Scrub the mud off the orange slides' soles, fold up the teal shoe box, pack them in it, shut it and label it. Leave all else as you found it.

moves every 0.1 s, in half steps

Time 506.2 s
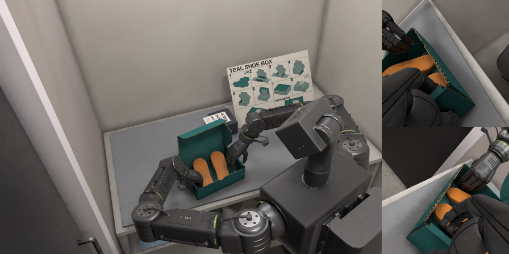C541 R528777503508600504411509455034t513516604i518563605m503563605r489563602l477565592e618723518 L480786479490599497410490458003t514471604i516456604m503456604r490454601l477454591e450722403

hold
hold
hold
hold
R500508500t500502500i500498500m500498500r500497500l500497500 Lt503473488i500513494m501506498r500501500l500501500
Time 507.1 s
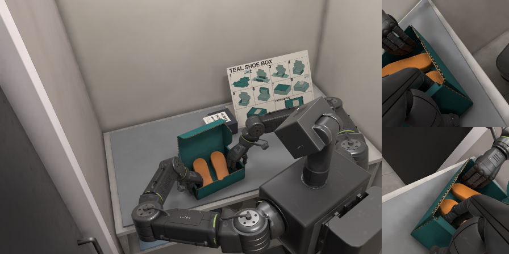C541 R528782504508600504411509455025t513520604i518557605m503558605r489557602l477558592e618725517 L480788479490599496410490458008t513474605i516454605m503454604r490453601l477453591e450723403

R503520497i500496500m500496500r500495500l500495500 L500498497t500502500i500498500m500498500r500497500l500497500
R503518497t500503500i500496500m500496500r500495500l500495500 Lt500505500i500494500m500494500r500494500l500494500
R501518499t500503500i500496500m500496500r500495500l500495500 L503494497t500503500i501493500m500494501r500495501l500493500
R500516500t499503500i500496500m500496500r500495500l500495500 L501492499t499501500r499496501l500494500
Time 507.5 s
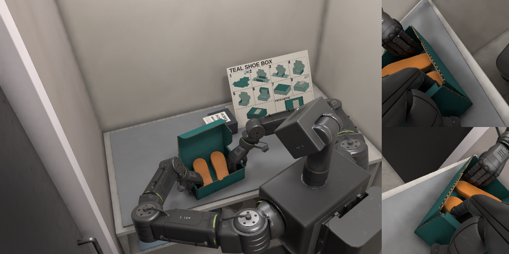C541 R528785503508600504411509456016t513524604i518552605m503553605r489550602l477552592e618727517 L480788479490599496410490458017t513477605i516447605m503448605r490447601l477446592e450723403

R500516500t499504500i500496500m500496500r500495500l500495500e494500500 L501486499i501498501m500497501
R501512499t500504500i500496500m500496500r500495500l500495500 L501478499r500499501
R501510499t500504500i500496500m500496500r500495500l500495500 L503470497t500499500i501500500m501499500
Rt500504500i500495500m500495500r500500499 L503460497r500499500l500499500
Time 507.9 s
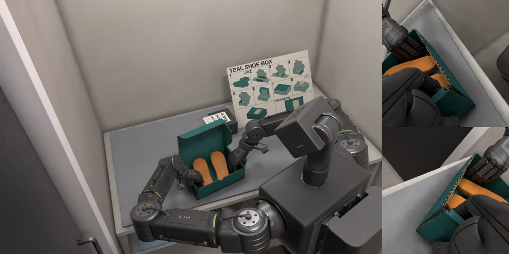C541 R528787504508600504411509455008t512527604i518548605m503548605r489546603l476545592e617727517 L480784479490599496410490458018t513476605i517446605m503446605r490446602l477444592e450721403

Rt500499500i500495500m500495500r500501499 L502450496
Rm500499500 L502442496
Rt502515495i499494497m500498498r500499500l501498500 L500438497
Rt503529488i499489494m501495497r501498499 L501442499
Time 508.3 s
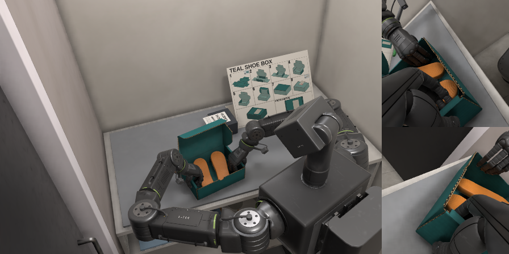C541 R528788504508600504411509455005t513527604i518545605m503546605r489547602l477544592e617727517 L480775479490599496410490458018t513476605i518446605m504446605r490445602l477443592e449718401

Rt505537481i498484491m501492496r501496499 L501452499
Rt505534481i498483491l501497499 L501468499
Ri497482491m500490495r500497499
Rt504533482r500496498
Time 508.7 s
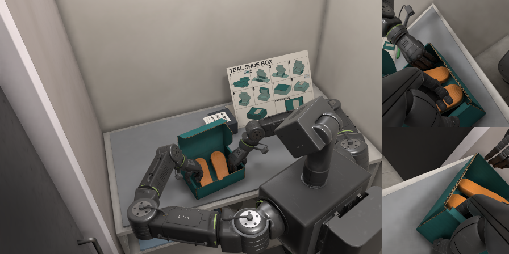C541 R528788504508600504411509455003t513530604i519546605m503546605r490546602l477544592e617727517 L480770479490599496410490458018t513476605i518446605m504446605r490445602l477443592e448715401

Rl501497499
Rl501497499
hold
hold
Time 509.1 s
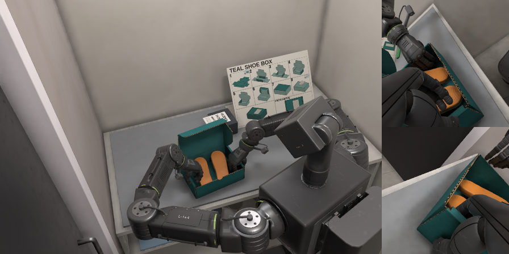C541 R528788504508600504411509455003t513529604i519546605m503545605r489545601l477543592e617727517 L480770479490599496410490458018t513476605i518446605m504446605r490445602l477443592e448715401

hold
R503498497
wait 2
L501498499
hold
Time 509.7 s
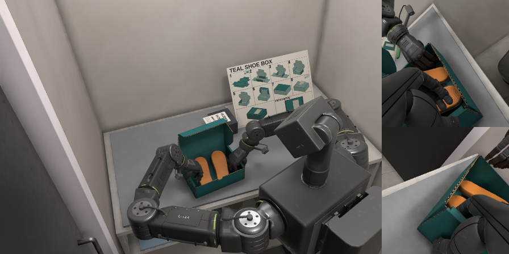C541 R528788503508600504411509455003t513530604i519546605m503545605r489545601l477543592e617727517 L480770479490599496410490458018t513476605i518446605m504446605r490445602l477443592e448715401

hold
R501498499501500499500 L496490496500490497500t500505500i500494500m500494500r500495500l500495500
R501500499503500497500 L489480491500482494500t500511500i500489500m500489500r500490500l500489500
R501500499503500494500 L483468488500470492500t500512500i500488500m500488500r500489500l500489500
R500500497505502493500 L478460485499462490500r500492500l500492500e492484461
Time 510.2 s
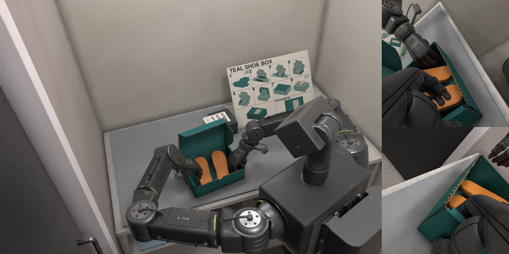C541 R528788503509599505411511455003t513530604i519546605m503545605r489545601l477543592e617727517 L479767478493600496413492451036t513485605i518436605m504436605r489436602l477434592e448715398

R500502497505502490500 L478460485499458487500
R501504499505500490500 L478466488499456487500
R501504499506500489500 L479474489499458487500
R500506497506500489500 L482482492500458489500
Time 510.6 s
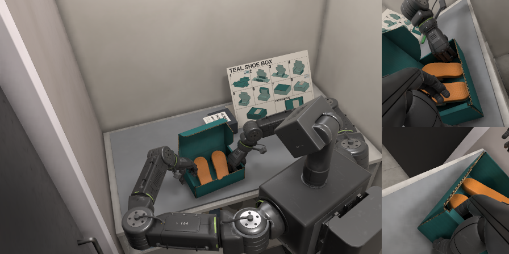C541 R528788503515599507412516456003t513529604i519546605m503545605r489545601l477542592e614726517 L475761476502600494428497431044t513489605i518433605m504432605r489432602l477430592e447712391

R500506497506500489500t503533481i498481490r501498500 L485488495500458489500
R501506499505500490500 L485490498499456490500e497490470
R501508499503500492500 L485492498499456490500
R501508499503502492500 L482492498499454490500
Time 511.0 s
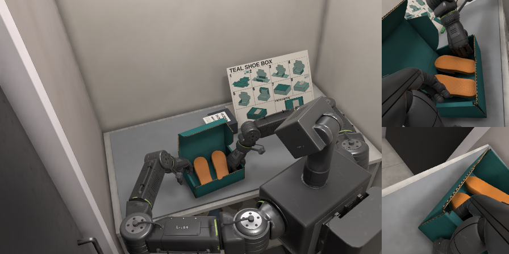C541 R528788503519598509413521456004t513529604i517546605m503545604r490545602l477542592e612726518 L473759475509599495447501415044t513489605i518433605m504432605r489432602l477430592e446711385

L482492498499454490500
L482492498499454490500
L482492498499454490500
L483492499499454490500
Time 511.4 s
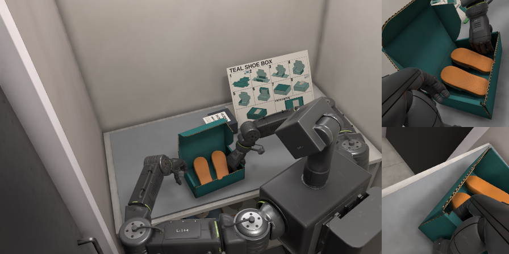C541 R528788503520598510413522456004t513529604i516546605m503545604r490545602l477542592e611726518 L470758475515599498471502404044t513489605i518433605m504432605r489432602l477430592e446710381

Rt503533483r500497499l500499500 L484492501499454490500
L486494499499454490500
L486494499500454492500
L486496499500456489500e502490485
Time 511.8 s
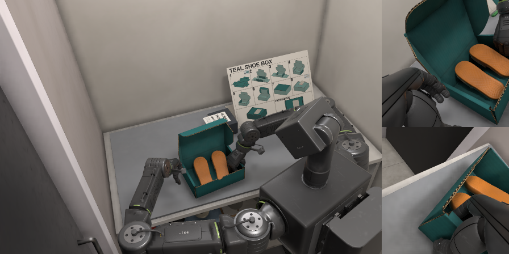C541 R528788503520598510413522456004t513529604i516546605m503545604r490545602l476542592e611726518 L467757475521598502498503400044t513489605i518433605m504432605r489432602l477430592e446710377

L486496502500458489500
L487496504500460489500
L488498505500462489500
L490498504502462487500
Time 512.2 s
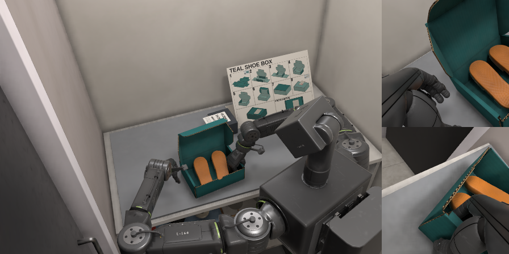C541 R528788503520598510413522456004t513529604i516546605m503545604r490545602l476542592e611725518 L465757476526596508522502402044t513489605i518433605m504432605r489432602l477430592e446708376

L490498504503466489500
L491498505505468487500
L491498505505472487500
L493498507508474485500
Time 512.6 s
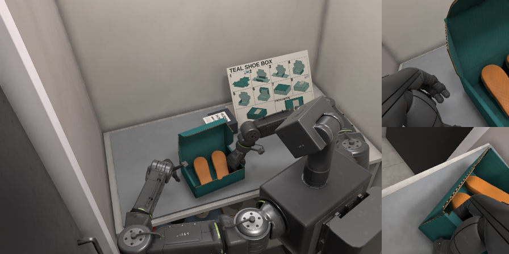C541 R528788503520598510413522456004t513529604i516546605m503545604r490545602l476542592e611725518 L463756477531594515540502408044t513489605i518433605m504432605r489432602l477430592e446709375

L495498510512476483500
L495500513516478482500
L495500518523480481500
L496500522531480480500
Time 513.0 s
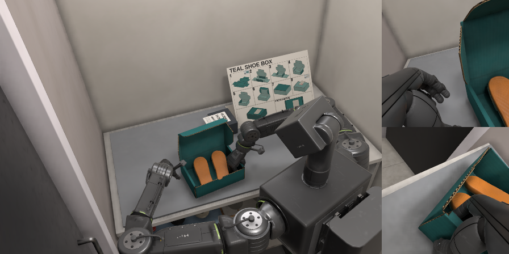C541 R528788503520598510413522456004t513529604i516546605m503545604r490545602l476542592e611725518 L463756480537589528552505415044t513489605i518433605m504432605r489432602l477430592e447711373

L498500527535480479500
L499500528539480480500
Rt502533483i500481491l501500499 L500502530539482480500
L502504528540484482500
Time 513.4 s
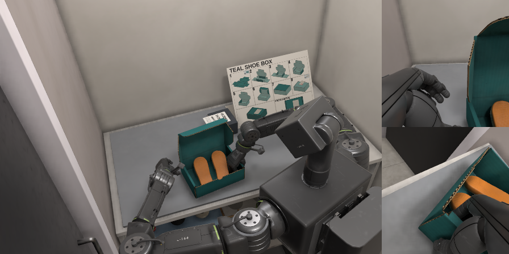C541 R528788503520598510413522456004t512529604i517546605m503545604r490545602l476542592e611725518 L462756485542576549562515423044t513489605i518433605m504432605r489432602l477430592e447716372

L503504524536486483500
L505504520530488486500
L509502519523492490500
L513502518519494491500
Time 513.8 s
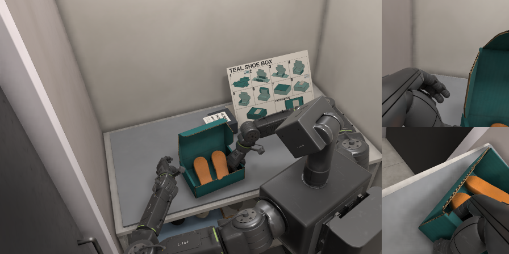C541 R528788503520598510413522456004t512529604i517546605m503545604r490545602l477542591e611725518 L463756490544562565569523431044t513489605i518433605m504432605r489432602l477430592e448725372

L519502515516494494500
L522502512512494495500e507534510
L521502511510496496500
L515500508507496496500
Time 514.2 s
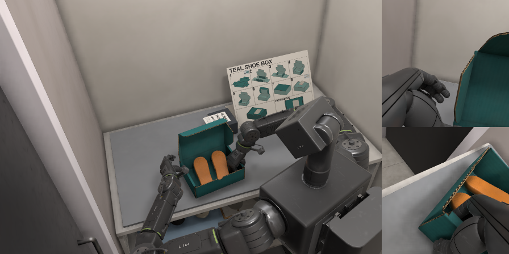C541 R528788503520598510413522456004t512529604i517546605m503545604r490545602l477542591e611725518 L466756492544555570572525435044t513489605i518433605m504432605r489432602l477430592e450731373

L511500503
hold
Rm501491496l499499500
hold
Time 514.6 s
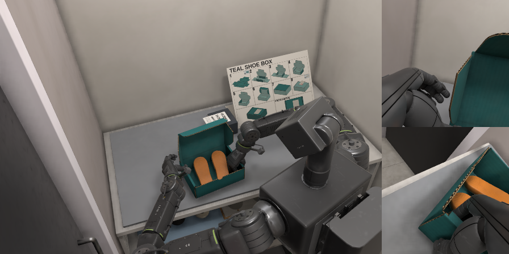C541 R528788503520598510413522457004t512529604i517546605m502545605r490545602l476542591e611725518 L468756493544554572573526436044t513489605i518433605m504432605r489432602l477430592e450733373

L500500500
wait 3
L500500500
hold
hold
R501510499 L501500501
R501512499
R501514499 L503500500
R501516499 L503500500
